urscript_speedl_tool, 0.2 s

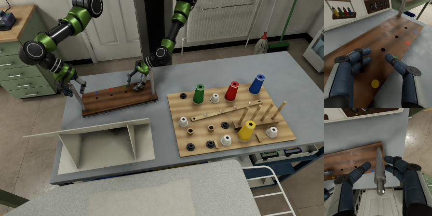R -420 648 591, 0 100 0, -99 0 -13, 30, tips 0 -25 145, 12 22 146, -12 23 146. L -191 769 736, -52 50 -69, -80 0 60, 31, tips 0 24 145, 12 -23 147, -12 -23 146. Base. Camera 813, -3 80 60, 100 4 0

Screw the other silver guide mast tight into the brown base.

speedl(in_tool([0.000, 0.000, 0.000, 0.00, 0.00, 0.00]), a=5) # right
rq_move(207) # right
set_thumb([0.000, 0.014, 0.005]) # right
set_index([0.000, -0.017, 0.005]) # right
set_middle([0.000, -0.016, 0.005]) # right
speedl(in_tool([0.000, 0.000, 0.000, 0.00, 0.00, 0.00]), a=5) # left
rq_move(187) # left
set_thumb([0.000, 0.000, 0.000]) # left
set_index([0.000, 0.000, 0.000]) # left
set_middle([0.000, 0.000, 0.000]) # left
set_base([0.000, 0.000, 0.00])
